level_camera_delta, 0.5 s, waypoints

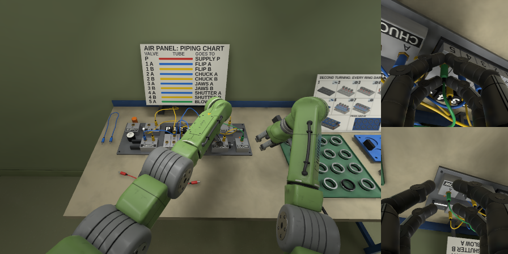R 302 576 472, -12 94 32, -94 0 -35, 21, tips 18 -19 146, 18 18 146, -18 19 146, -18 -18 146. L 64 665 557, -13 96 25, -90 0 -44, 0, tips 18 6 146, 18 -6 147, -18 -10 147, -18 9 147. Base. Head 0 46. Camera 746, 0 72 70, 100 0 0

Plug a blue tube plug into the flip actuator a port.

R500500500t500500500i500499500m500500500r500500500 L500500500500500500518t500511500i500489500m500492500r500508499 B500500500
